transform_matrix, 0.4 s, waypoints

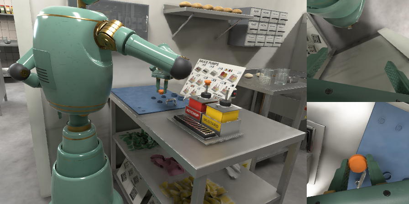R 345 -286 971, 0 1 -100, -22 98 1, 32. L 70 263 711, 1 2 -100, -53 85 1, 110. Base. Camera -521 -974 1271, 72 62 -32, 66 -75 5
right matrix: -0.976 -0.219 0.000 0.345 -0.219 0.976 0.005 -0.286 -0.001 0.005 -1.000 0.971; gripper: 0.032
left matrix: -0.850 -0.527 0.010 0.070 -0.526 0.850 0.016 0.263 -0.016 0.008 -1.000 0.711; gripper: 0.110
base: 0.000 0.000 0.000

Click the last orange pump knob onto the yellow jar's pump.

right matrix: -1.000 0.010 -0.001 0.362 0.010 1.000 0.002 -0.425 0.001 0.002 -1.000 1.024; gripper: 0.000
left matrix: -0.850 -0.527 0.010 0.070 -0.526 0.850 0.016 0.262 -0.017 0.009 -1.000 0.711
